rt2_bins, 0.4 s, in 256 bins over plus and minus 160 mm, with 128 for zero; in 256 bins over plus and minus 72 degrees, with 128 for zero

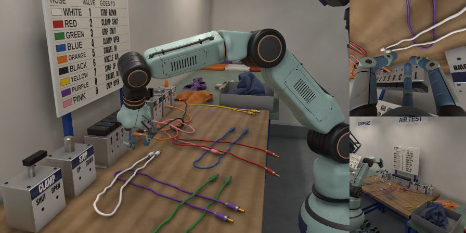R 552 191 100, 19 -34 -92, 90 44 3, 21, tips 0 -34 146, 10 6 147, -8 5 146. Base. Camera 179 999 461, 28 -91 -30, -96 -29 -1

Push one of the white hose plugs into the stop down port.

0 137 66 108 124 125 68 217 128 128 128 128 128 128 128 128 128 128 128 128
